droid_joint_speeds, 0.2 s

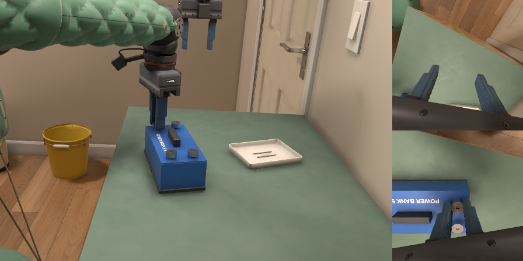R joints -48 123 58 125 110 -81 -143, 611 -265 84, 0 0 -100, -40 92 0, 19. L joints 112 30 -89 100 -69 98 -6, 717 19 202, -1 0 -100, 98 20 -1, 60. Torso joints 454. Camera 598 -1126 416, 11 92 -38, 99 -9 7

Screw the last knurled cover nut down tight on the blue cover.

[0.12, 0.04, -0.16, 0.01, 0.02, 0.11, 1.86, 0.88, -0.01, 0.00, -0.01, 0.01, -0.01, -0.01, 0.00, 0.45, 0.010]
